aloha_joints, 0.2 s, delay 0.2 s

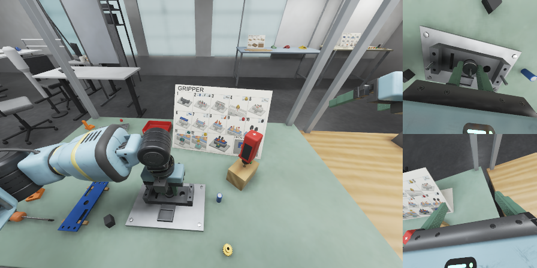R joints 134 79 -81 118 -107 81 -133, 518 -423 315, 71 -10 -70, -15 -99 0, 110. L joints 102 33 -83 118 80 -95 80, 412 106 53, 0 0 -100, -6 -100 0, 31. Torso joints 420. Base. Head 0 40. Camera 192 0 487, 76 0 -64, 0 -100 0
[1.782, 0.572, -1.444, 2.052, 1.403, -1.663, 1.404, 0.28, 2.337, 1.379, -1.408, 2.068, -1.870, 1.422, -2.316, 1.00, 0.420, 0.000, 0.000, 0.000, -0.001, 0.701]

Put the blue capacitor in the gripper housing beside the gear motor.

[1.782, 0.573, -1.446, 2.058, 1.394, -1.661, 1.408, 0.42, 2.337, 1.379, -1.408, 2.068, -1.870, 1.422, -2.316, 1.00, 0.420, 0.000, 0.000, 0.000, 0.001, 0.702]
